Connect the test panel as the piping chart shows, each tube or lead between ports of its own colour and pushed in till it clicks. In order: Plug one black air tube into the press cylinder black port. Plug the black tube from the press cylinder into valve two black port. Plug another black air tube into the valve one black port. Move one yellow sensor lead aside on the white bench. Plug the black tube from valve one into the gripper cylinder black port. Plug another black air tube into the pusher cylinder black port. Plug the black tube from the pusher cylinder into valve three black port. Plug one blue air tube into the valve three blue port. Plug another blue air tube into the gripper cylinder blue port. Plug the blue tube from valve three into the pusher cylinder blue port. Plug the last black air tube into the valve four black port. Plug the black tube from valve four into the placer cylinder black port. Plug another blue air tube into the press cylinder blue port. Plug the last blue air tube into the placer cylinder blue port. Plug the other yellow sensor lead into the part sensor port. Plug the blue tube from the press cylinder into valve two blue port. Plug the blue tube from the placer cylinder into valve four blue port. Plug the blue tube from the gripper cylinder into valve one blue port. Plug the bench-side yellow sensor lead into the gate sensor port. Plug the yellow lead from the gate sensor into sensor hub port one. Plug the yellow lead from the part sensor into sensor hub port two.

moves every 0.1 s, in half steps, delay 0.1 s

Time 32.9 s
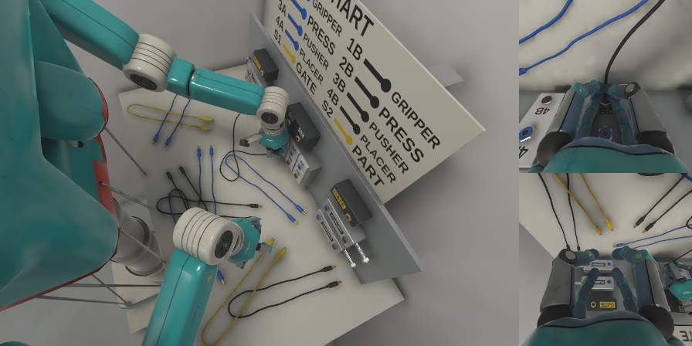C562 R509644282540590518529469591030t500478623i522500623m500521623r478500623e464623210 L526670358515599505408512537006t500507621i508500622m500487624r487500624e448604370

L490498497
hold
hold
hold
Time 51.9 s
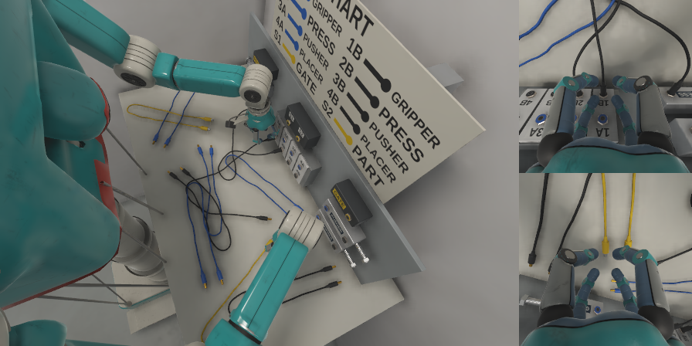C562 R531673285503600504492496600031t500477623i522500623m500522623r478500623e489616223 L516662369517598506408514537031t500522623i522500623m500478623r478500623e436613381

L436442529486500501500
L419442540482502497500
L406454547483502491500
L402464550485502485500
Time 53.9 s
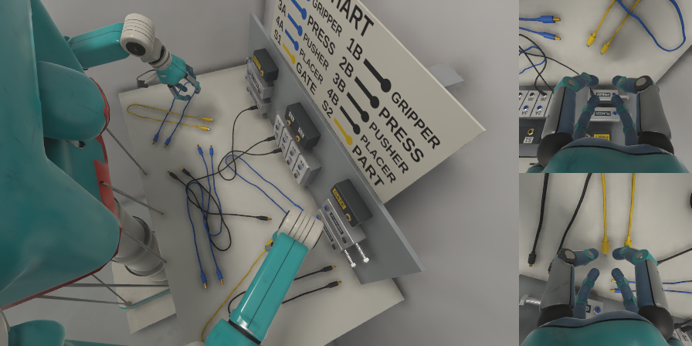C562 R531672285503600504492496600031t500477623i522500623m500522623r478500623e489616223 L460649397540590517413532539031t500522623i522500623m500478623r478500623e370623393

R489538487511498491500
R491544487513498491500
R495542492509500493500
R496534496506500494500
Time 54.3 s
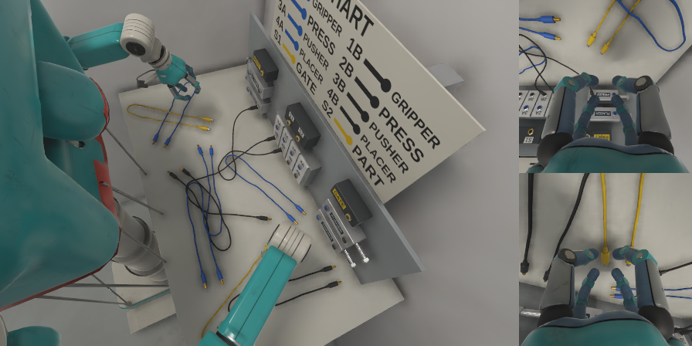C562 R530680283509599512490489599031t500477623i522500623m500522623r478500623e483618219 L460649397540590517413532539031t500522623i522500623m500478623r478500623e370623393

R496522498 L498498500
R498510498
R500506500
R500506500
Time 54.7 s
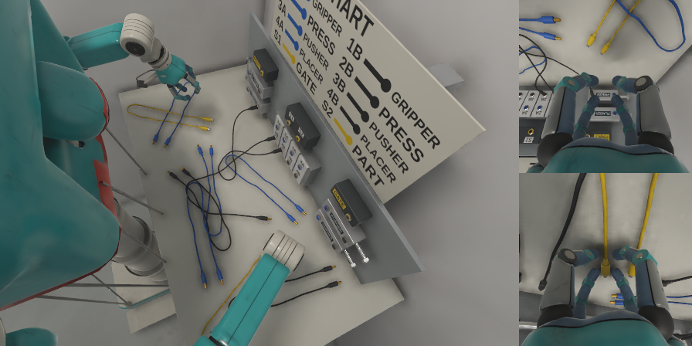C562 R530685283511598514490487599031t500478623i522500623m500522623r478500623e481619218 L460649397540590517413532539031t500522623i522500623m500478623r478500623e370623393

Ri501500501
Rt500498501
Ri502500501
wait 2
R500502500t500503501i497500501m500495500r505500500
R500500500
Rt500504500i496500500r505500500
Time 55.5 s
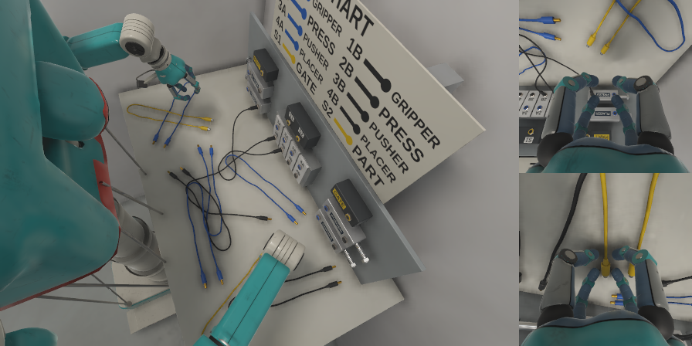C562 R530685283511598514490487599028t500479623i521500623m500521623r479500623e481619218 L460649397540590517413532539031t500522623i522500623m500478623r478500623e370623393

Rt500505500i495500500m500495500r505500500
Ri495500500m500495500r505500500
Rt500504500i496500500m500495500r505500500
Rt500504500i495500500m500500499r500500499
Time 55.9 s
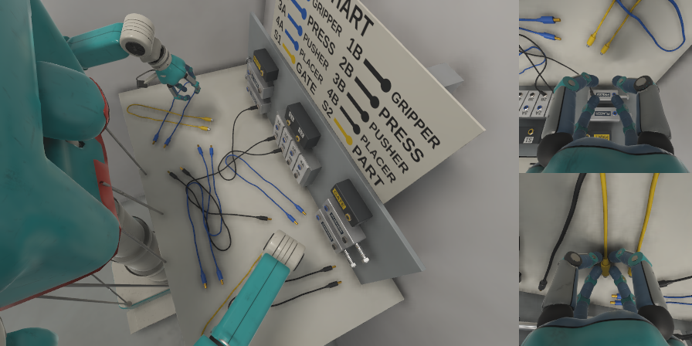C562 R530685283511598514490487599019t500484623i516500623m500517623r484500624e481619218 L460649397540590517413532539031t500522623i522500623m500478623r478500623e370623393

Rt500504500i495500500m500501499
Rt500504500i495500500
Rt500500499i499500499m500498499r502500499
Rt500506496i490500494m500488495r512500495
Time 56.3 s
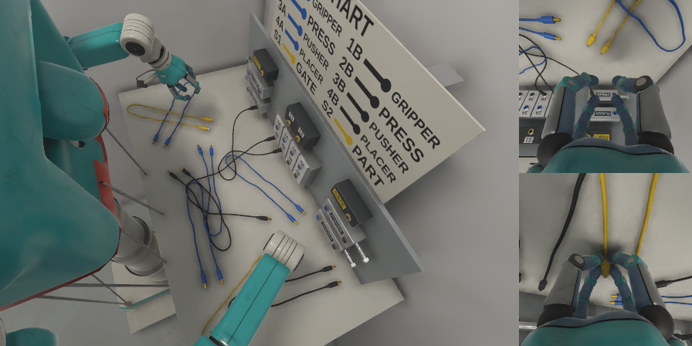C562 R530685283511598515490487599015t500488623i512500623m500517623r483500623e481619218 L460649397540590517413532539031t500522623i522500623m500478623r478500623e370623393

Rt500512493i482500489m500479490r521500490
Rt500516491i477500485m500475486r525500486
hold
hold
hold
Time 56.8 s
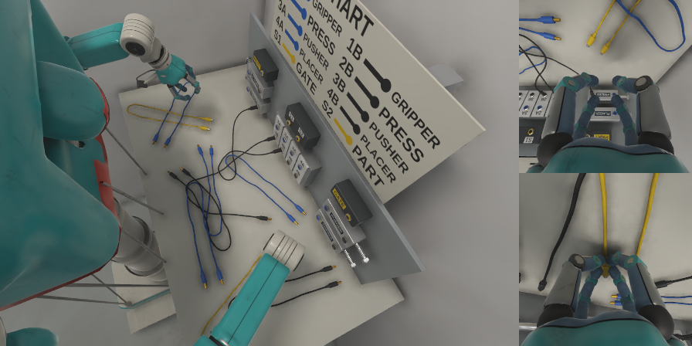C562 R530686283511598515490487599010t500491622i509500622m500514623r486500623e481619218 L460649397540590517413532539031t500522623i522500623m500478623r478500623e370623393

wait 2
R498490500
R500480498
R500466494500504500500
R501458492498510502500
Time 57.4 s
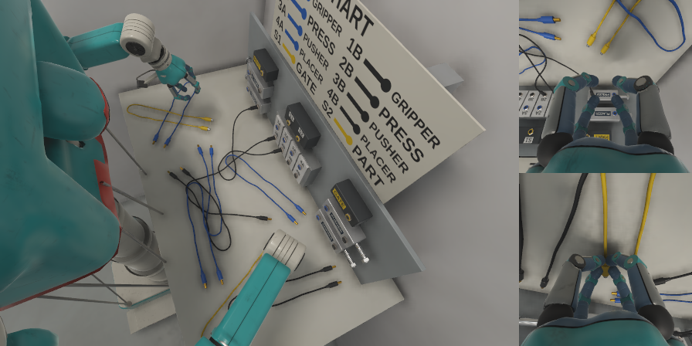C562 R530683282511598514490487599010t500491622i509500622m500514623r486500623e481619217 L460649397540590517413532539031t500522623i522500623m500478623r478500623e370623393

R500466494498510502500
R500478496
R500490496500502500500
hold
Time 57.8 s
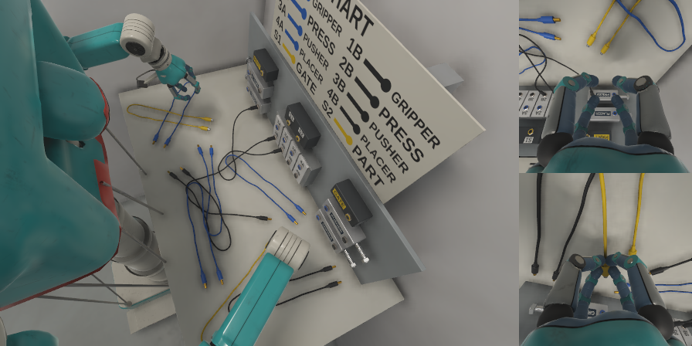C562 R530677281511599513496488599010t500491622i509500622m500514623r486500623e482618216 L460649397540590517413532539031t500522623i522500623m500478623r478500623e370623393

hold
hold
Re485510511
Re470522522
R498496502e461528531
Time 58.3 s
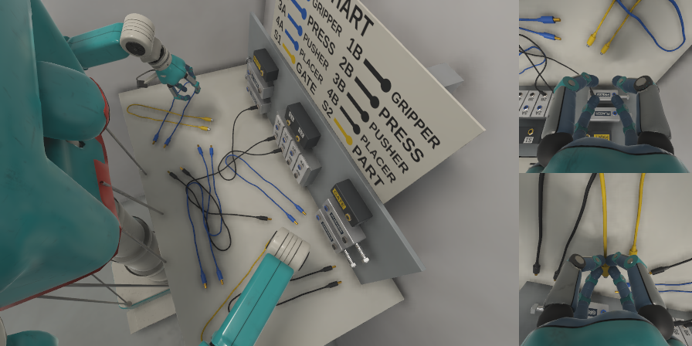C562 R530677281511599513496488599010t500491622i509500622m500514623r486500623e480619216 L460649397540590517413532539031t500522623i522500623m500478623r478500623e370623393

Re461526535
Re468518530
hold
hold
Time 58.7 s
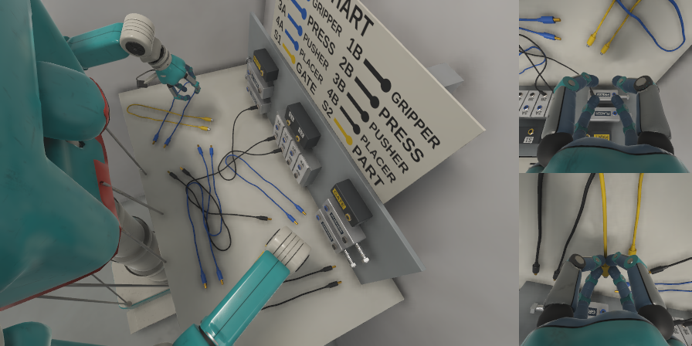C562 R530677281511599513496487599010t500491622i509500622m500514623r486500623e473624223 L460649397540590517413532539031t500522623i522500623m500478623r478500623e370623393

hold
R500492496
R501484490500502500500
R502470472500510498500
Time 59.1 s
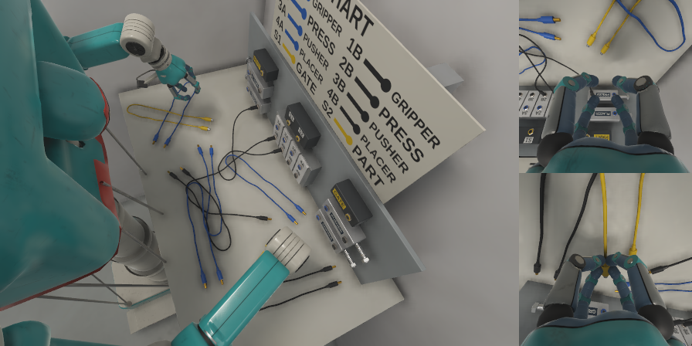C562 R530676280511599513496488599010t500491622i509500622m500514623r486500623e472624223 L460649397540590517413532539031t500522623i522500623m500478623r478500623e370623393

R505460456500520498500
R509462439500530498500
R509470431500536498500
R508478424500540500500e472502474
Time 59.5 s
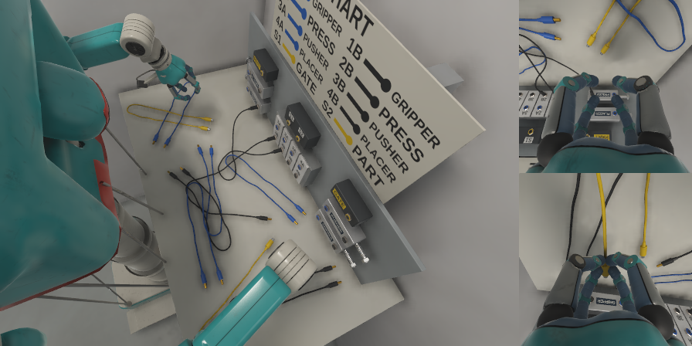C562 R532669270514598511513487598010t500491622i509500622m500514623r486500623e470624218 L460649397540590517413532539031t500522623i522500623m500478623r478500623e370623393

R508486422502542502500e470502478
R508496422502542502500e471502480
R508506422502542500500
R506518426500542500500
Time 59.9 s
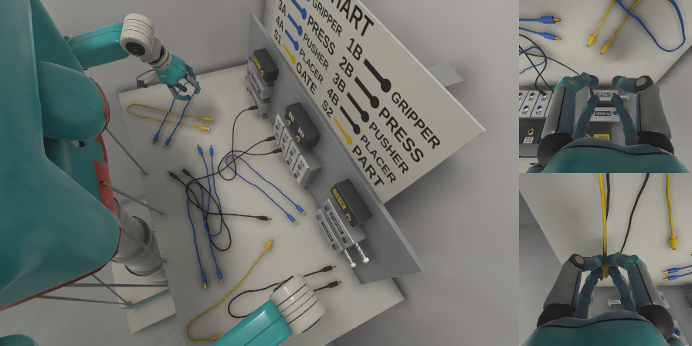C562 R534667253516598507543487589010t500491622i509500622m500514623r486500623e464624212 L460649397540590517413532539031t500522623i522500623m500478623r478500623e370623393

R507528430500540500500
R507542438498538500500
R506552448498536498500
R503554464498528498500
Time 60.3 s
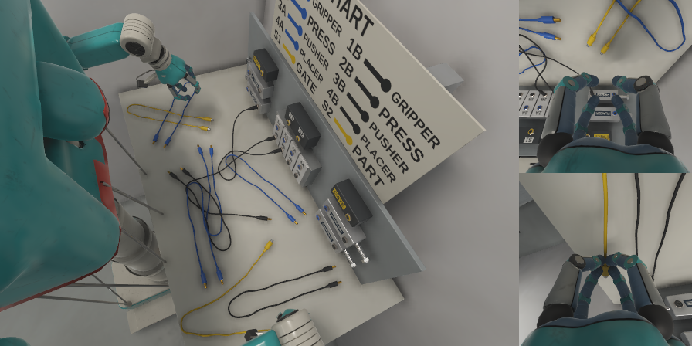C562 R535675239517599502567487573010t500491622i509500622m500514623r486500623e459624210 L460649397540590517413532539031t500522623i522500623m500478623r478500623e370623393

R502548480498518498500
R501532492
R502516498
hold
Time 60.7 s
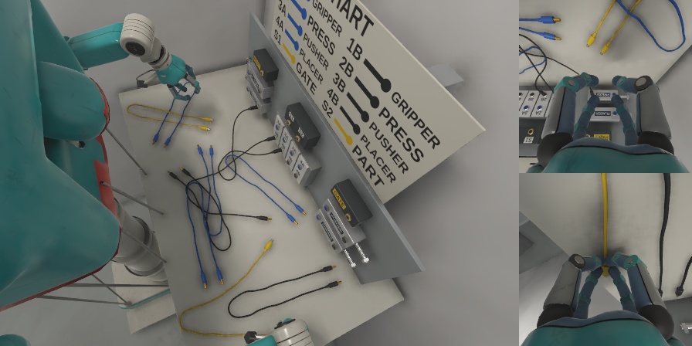C562 R536685234518598499575487565010t500491622i509500622m500514623r486500623e457625212 L460649397540590517413532539031t500522623i522500623m500478623r478500623e370623393

hold
R498498500
R498498500
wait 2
Rt500512493i482500488m500479487r521500487
Rt500502497i494500495m500490494r510500494
Rt500491500i508500500m500503499r496500499
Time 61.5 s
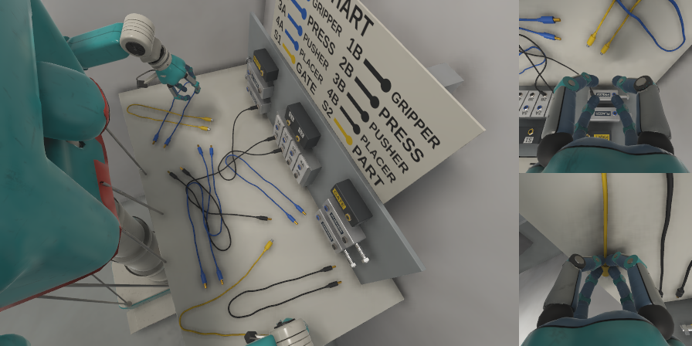C562 R536685235518598499575487565010t500490622i509500622m500514623r486500623e457625212 L460649397540590517413532539031t500522623i522500623m500478623r478500623e370623393

Rt500487501i513500501m500508500r492500500
Rt500487502i514500502m500509501r491500501
Rt500493501i509500502m500508501r492500501
Rt500498501m500503501r497500501
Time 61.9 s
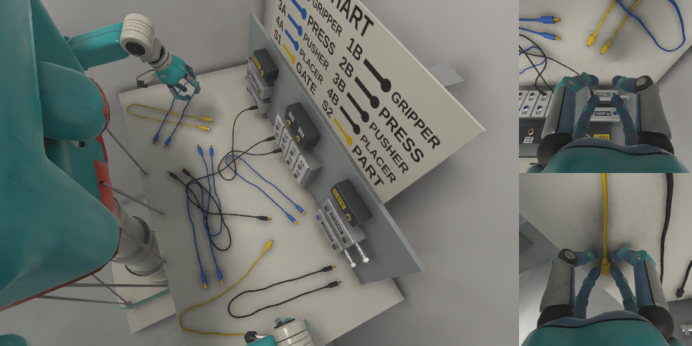C562 R536685235518598499575487565031t500477623i521500622m500521623r479500623e457625212 L460649397540590517413532539031t500522623i522500623m500478623r478500623e370623393

Rt500501500
R500496500m500499500r501500500
R500494500
R500482502
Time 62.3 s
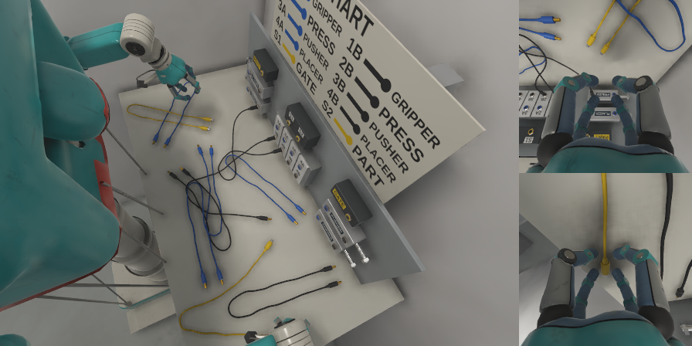C562 R536685235518598499575487565032t500477623i523500623m500523623r477500623e457625212 L460649397540590517413532539031t500522623i522500623m500478623r478500623e370623393

R498460506500496502500
R494442522498486504500
R493434544498472504500
R487440563498464506500 L500498500
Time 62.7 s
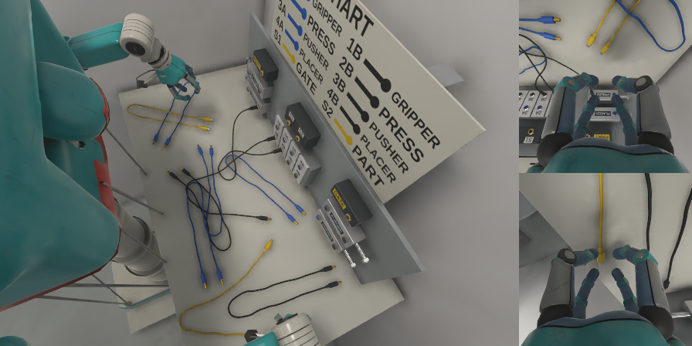C562 R535676238517599499570488570032t500477623i523500623m500523623r477500623e458625211 L460649397540590517413532539031t500522623i522500623m500478623r478500623e370623393

R482454575497460508500
R481468583498460506500e528502526
R481478587498460506500e525504534
R479486591498460506500
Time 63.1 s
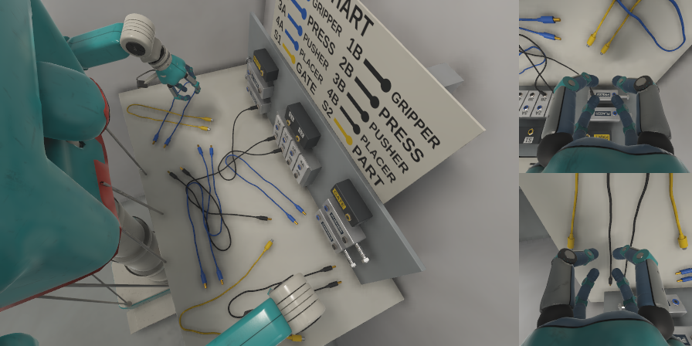C562 R531667255512599502547492588032t500477623i523500623m500523623r477500623e464624213 L460649397540590517413532539031t500522623i522500623m500478623r478500623e370623393

R477492590498458504500
R477498588498458504500
R477502588500458506500
R477508584499458508500
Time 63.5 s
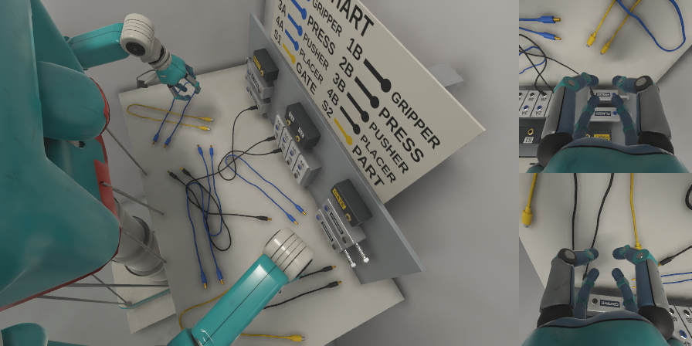C562 R527666274508600503518496598032t500477623i523500623m500523623r477500623e470625221 L460649397540590517413532539031t500522623i522500623m500478623r478500623e370623393

R480514577500458506500
R483516559500466506500
R489518537500476504500
R495516518500486502500
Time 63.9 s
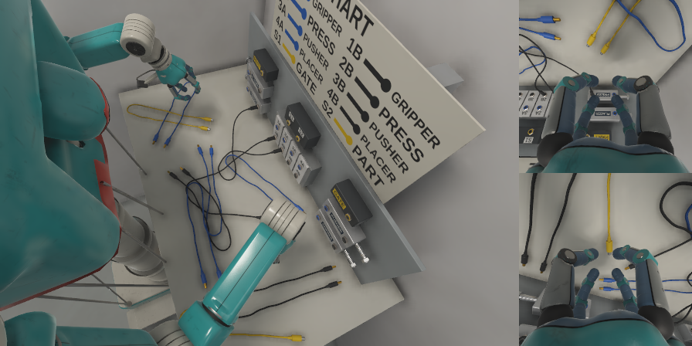C562 R523670289503600504490496599032t500477623i523500623m500523623r477500623e476624230 L460649397540590517413532539031t500522623i522500623m500478623r478500623e370623393

R498510506
R498504500
hold
hold
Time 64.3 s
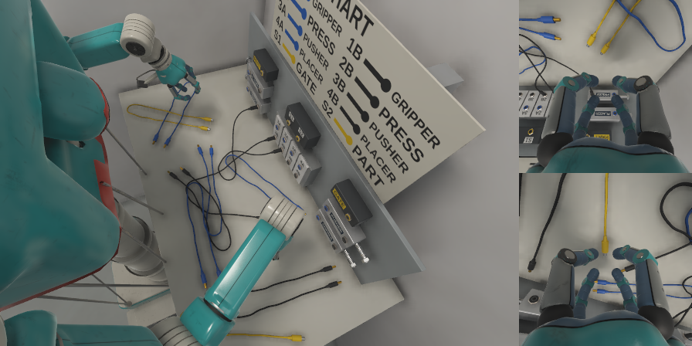C562 R522672291502600504486496599032t500477623i523500623m500523623r477500623e477624231 L460649397540590517413532539031t500522623i522500623m500478623r478500623e370623393

hold
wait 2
R496512496504500496500
R495526492511500493500
R491538487513500491500
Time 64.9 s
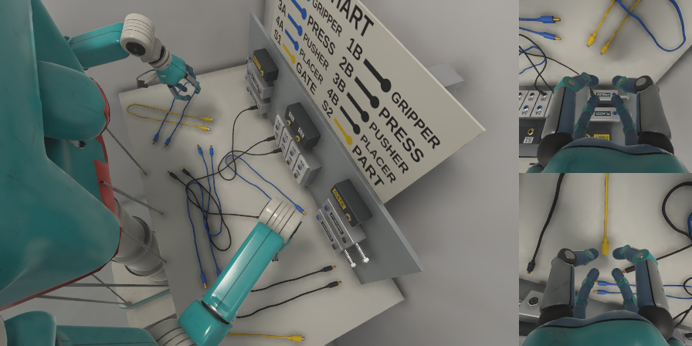C562 R522674290504600506486494599032t500477623i523500623m500523623r477500623e476624230 L460649397540590516413532539031t500522623i522500623m500478623r478500623e370623393

R493544487513500491500
R493542491508500495500
R496536496506502496500
R498522500
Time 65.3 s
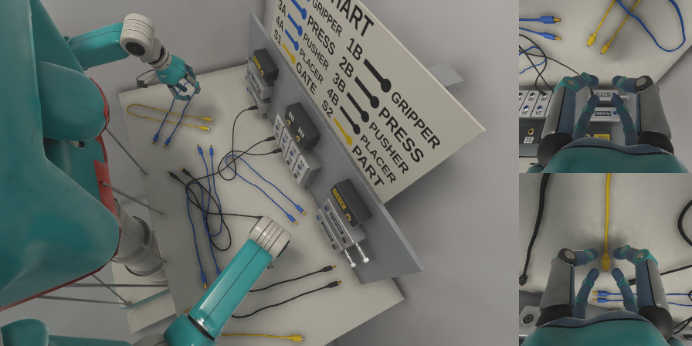C562 R521683288509599514486488598032t500477623i523500623m500523623r477500623e470625225 L460649397540590517413532539031t500522623i522500623m500478623r478500623e370623393

R498512500
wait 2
Ri500500501
Rt500499501
hold
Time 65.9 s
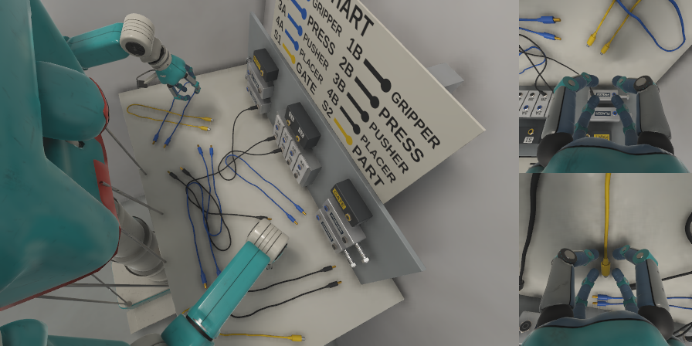C562 R521685288510598515486487598031t500478623i523500623m500523623r477500623e469626225 L460649397540590517413532539031t500522623i522500623m500478623r478500623e370623393

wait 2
R498502500t500504500i495500500m500495500r505500500
R498500500t500505500
Ri495500500m500494500r505500500
Rt500505500i495500500m500494500r505500500
R500498498t500504500i495500500m500494500r505500500
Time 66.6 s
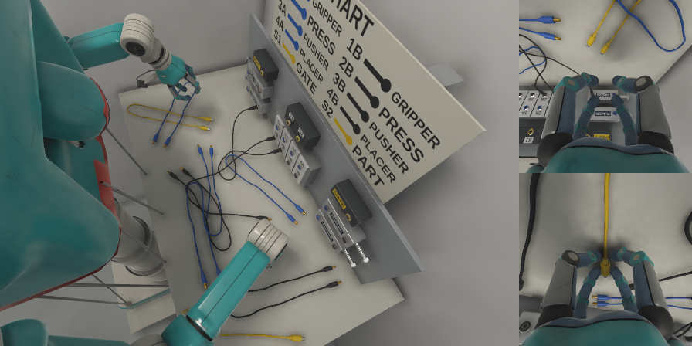C562 R521685288510598515486487598024t500482623i519500623m500519623r481500623e469626225 L460649397540590517413532539031t500522623i522500623m500478623r478500623e370623393

Rt500504500i495500500m500494500r506500500
Rt500504500i495500500m500499499r500500499
Rt500504500i495500500r500500499
Rt500505500i495500500
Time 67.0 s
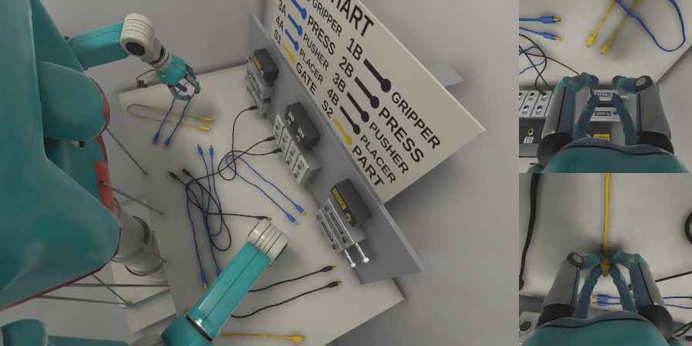C562 R521685288510598515486487598015t500487623i513500623m500515624r484500624e469626225 L460649397540590517413532539031t500522623i522500623m500478623r478500623e370623393

Rt500503498i495500497m500492497r508500497
Rt500509494i485500491m500482492r517500492
Rt500515490i477500484m500474485r525500486
Rt500516490i476500484m500473484r526500485
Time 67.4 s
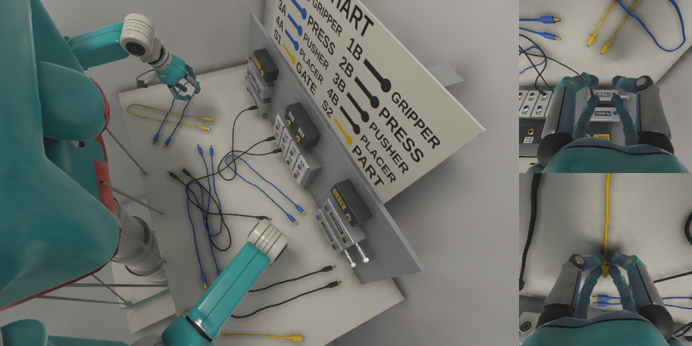C562 R521685288510598515486487598013t500489623i511500624m500515623r484500623e469626225 L460649397540590517413532539031t500522623i522500623m500478623r478500623e370623393

Rm500474484
hold
Ri480500486r526500484
hold
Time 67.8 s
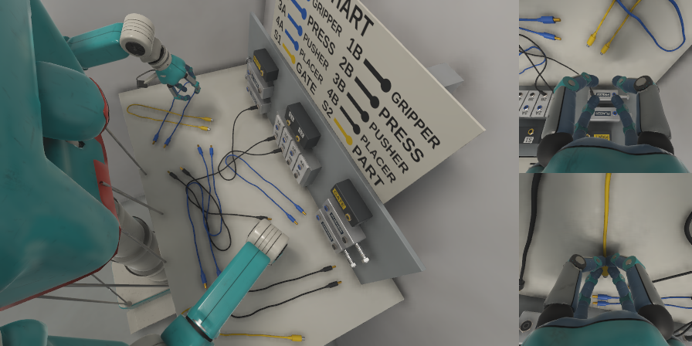C562 R521685288510598515486487598008t500492621i507500622m500513624r485500624e469626225 L460649397540590517413532539031t500522623i522500623m500478623r478500623e370623393

hold
R500492500
R500478498
R506454494500506500500e498500498
R513434487500514500500
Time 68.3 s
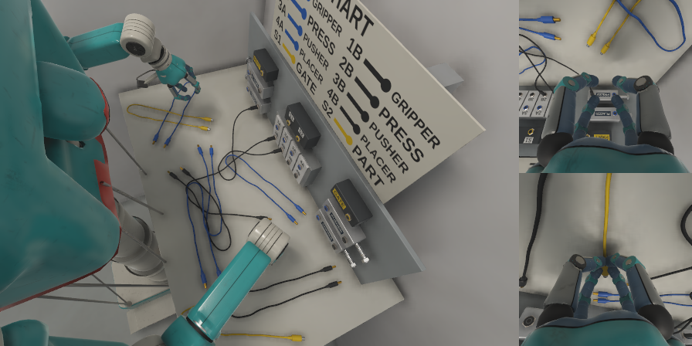C562 R521683288510598515486487598008t500492621i507500622m500513624r485500624e469626225 L460649397540590517413532539031t500522623i522500623m500478623r478500623e370623393

R524428474500522502500
R537430459500530502500
R546444445500534500500
R553458438500534498500
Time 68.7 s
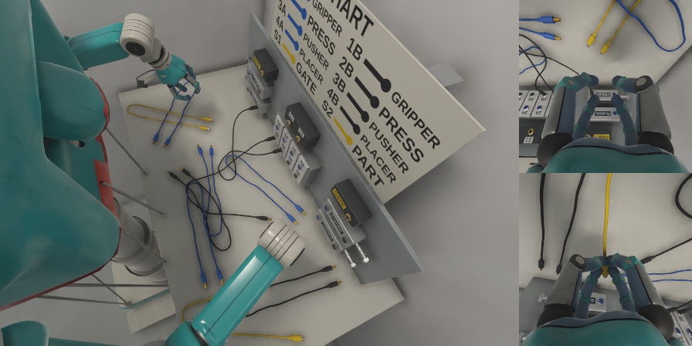C562 R527668281511599513505486599008t500492621i507500622m500513624r485500624e471625223 L460649397540590517413532539031t500522623i522500623m500478623r478500623e370623393

R555474434500536498500
R555486432500536498500
R555500432500536498500
R555512432500536498500
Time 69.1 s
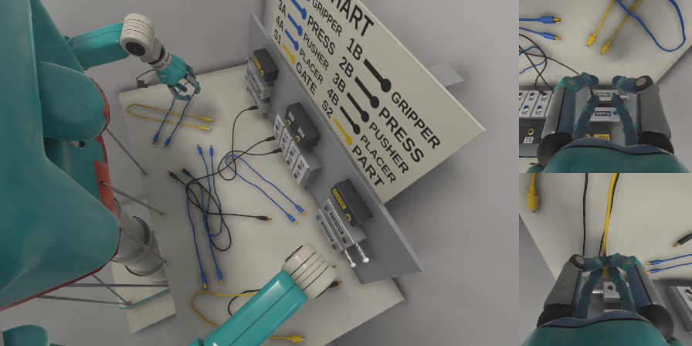C562 R539663266515598510531486594008t500492621i507500622m500513624r485500624e473623219 L460649397540590517413532539031t500522623i522500623m500478623r478500623e370623393

R553526436498536498500
R549538440498536498500e508500507
R540554447500534498500
R532564456500532498500
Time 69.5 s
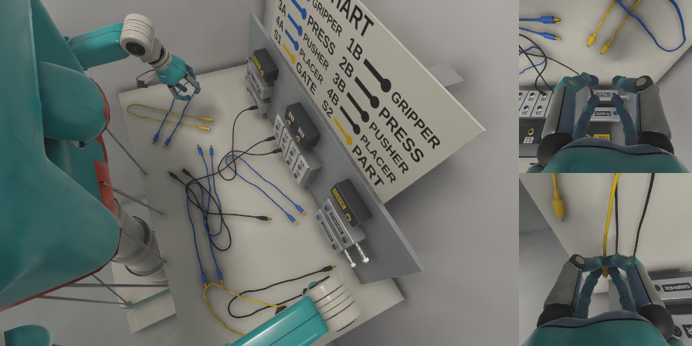C562 R551671253518598505555486582008t500492621i507500622m500513624r485500624e476622218 L460649397540590517413532539031t500522623i522500623m500478623r478500623e370623393

R520560471498524500500
R509552485498516500500
R502534494
R498516498
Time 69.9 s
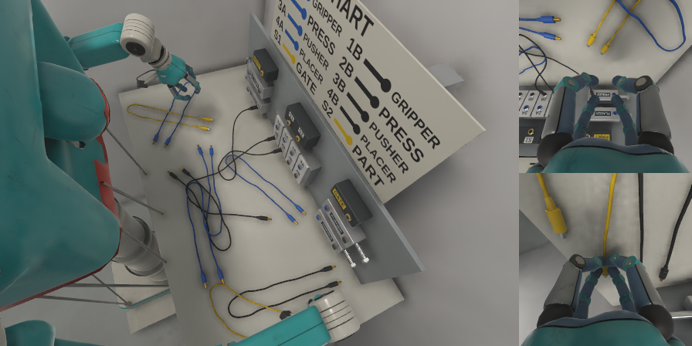C562 R554684247518598501568487573008t500492621i507500622m500513624r485500624e477622221 L460649397540590517413532539031t500522623i522500623m500478623r478500623e370623393

R498504500
hold
hold
hold
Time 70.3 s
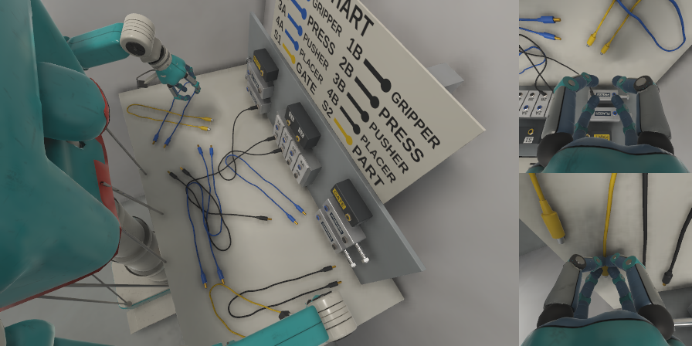C562 R554685247518598501568487573008t500492621i507500622m500513624r485500624e477622222 L460649397540590517413532539031t500522623i522500623m500478623r478500623e370623393

Rt500510494i482500488m500477486r523500486
Rt500501498i494500495m500489493r512500493
Rt500490501i509500500m500503498r498500498
Rt500487502i514500501m500508499r493500499
Rt500486503i516500502m500509500r492500500
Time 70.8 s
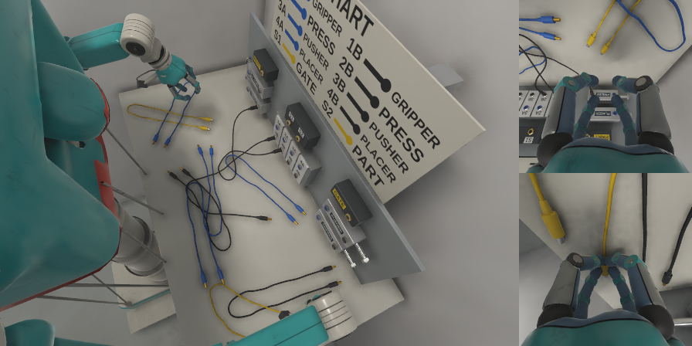C562 R554685247518598501567487573014t500487621i510500621m500515623r484500623e477622222 L460649397540590517413532539031t500522623i522500623m500478623r478500623e370623393

Rt500493502i510500502
Ri504500501m500503501r497500501
hold
R500496498r501500500
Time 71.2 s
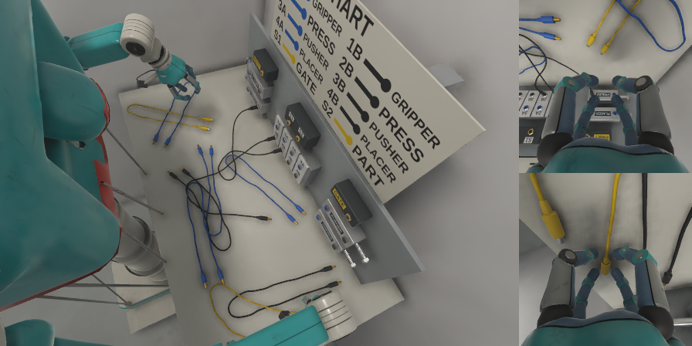C562 R554685247518598501567487573031t500477624i522500623m500522623r477500623e477622222 L460649397540590517413532539031t500522623i522500623m500478623r478500623e370623393

Rt500501500
R498482502500502500500
R495462508502502502500
R486444523502502504500
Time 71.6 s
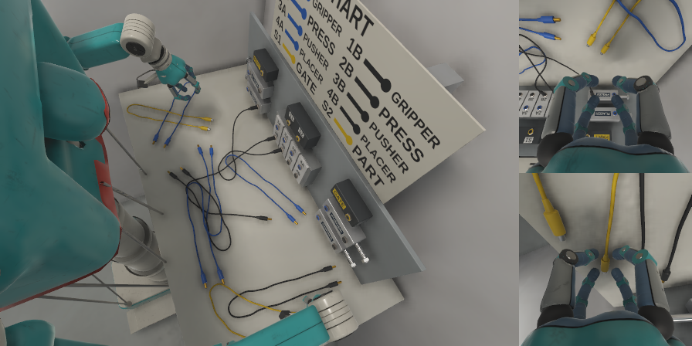C562 R554684247518598501568487572030t500478624i522500623m500522623r478500623e477622222 L460649397540590517413532539031t500522623i522500623m500478623r478500623e370623393

R474434548501504508500
R460438573501506510500
R453450589499506510500
R448466596499506508500
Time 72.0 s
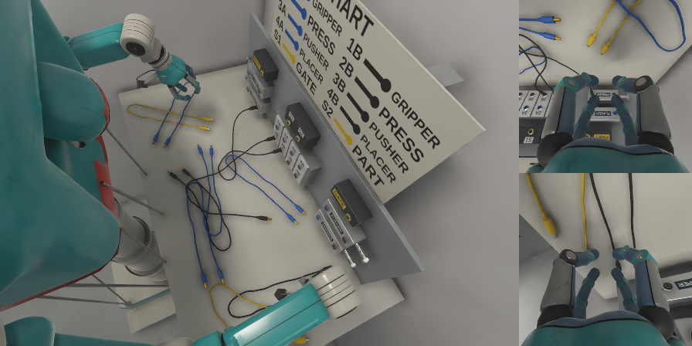C562 R549671257513599502570489570030t500478624i522500623m500522623r478500623e477623224 L460649397540590517413532539031t500522623i522500623m500478623r478500623e370623393

R446476600500506506500
R444486600500506506500
R444490602500506506500
R444496602500506506500
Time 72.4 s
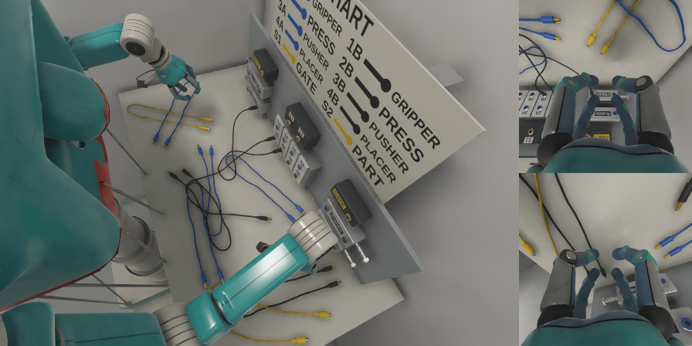C562 R536666281508600501574494567030t500478624i522500623m500522623r478500623e475625237 L460649397540590517413532539031t500522623i522500623m500478623r478500623e370623393

R444502600500504504500
R444508596500506504500
R444514594500506502500
R456520573500506500500
